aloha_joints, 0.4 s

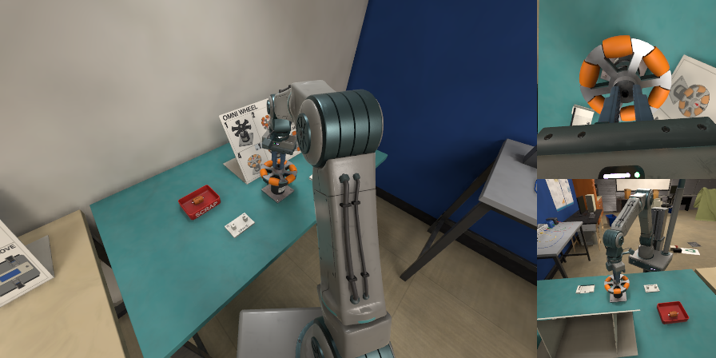R joints -13 27 -4 87 2 65 32, 596 91 144, 1 0 -100, 41 91 0, 18. Torso joints 464. Base. Head -2 43. Camera 6 147 621, 73 -2 -68, -3 -100 0
[-0.225, 0.473, -0.078, 1.519, 0.035, 1.141, 0.564, 0.16, 0.464, 0.000, 0.000, 0.000, -0.033, 0.750]

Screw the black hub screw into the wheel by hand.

[-0.077, 0.473, 0.129, 1.522, -0.072, 1.140, -0.365, 0.16, 0.464, 0.000, 0.000, 0.000, -0.035, 0.750]
